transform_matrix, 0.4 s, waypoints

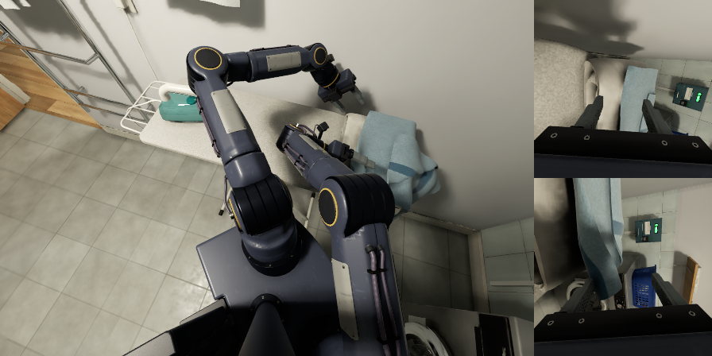R 379 203 1017, 68 -68 -30, 21 -21 96, 90. L 521 424 1019, 58 -46 -67, 47 -48 74, 62. Camera 1 60 1584, 20 39 -90, 89 -46 0
right matrix: 0.707 0.211 0.675 0.379 0.707 -0.207 -0.676 0.203 -0.003 0.955 -0.296 1.017; gripper: 0.090
left matrix: 0.661 0.473 0.582 0.521 0.748 -0.477 -0.462 0.424 0.059 0.741 -0.669 1.019; gripper: 0.062

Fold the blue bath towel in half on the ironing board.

right matrix: 0.706 0.490 0.511 0.388 0.708 -0.493 -0.506 0.194 0.004 0.719 -0.695 1.005; gripper: 0.064
left matrix: 0.661 0.473 0.582 0.522 0.748 -0.477 -0.462 0.424 0.059 0.741 -0.669 1.019
